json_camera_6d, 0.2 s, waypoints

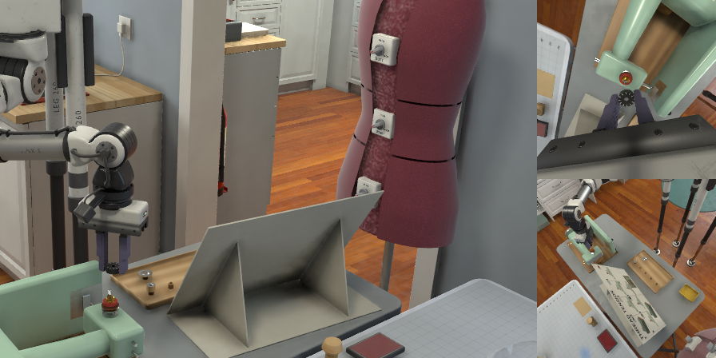R -275 151 1462, -7 93 37, -98 -13 15, 26. Base. Camera 901, 7 -93 -37
{"arm": {"position": [-0.275, 0.151, 1.462], "rotation": [-0.185, 0.350, -0.918, -0.980, -0.132, 0.147], "gripper": 0.026}, "base": [0.000, 0.000, 0.000]}

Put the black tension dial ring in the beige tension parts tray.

{"arm": {"position": [-0.263, 0.131, 1.494], "rotation": [-0.185, 0.350, -0.918, -0.980, -0.133, 0.147], "gripper": 0.024}, "base": [0.000, 0.000, 0.000]}
